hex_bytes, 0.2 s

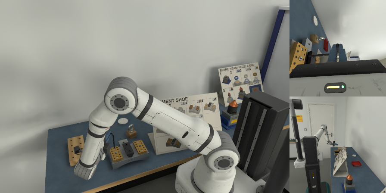R -183 626 769, 25 2 97, 0 -100 2, 5. Base. Camera 806, 0 47 88, 100 0 0

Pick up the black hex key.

8037677F47EC7F181BFF0800800800
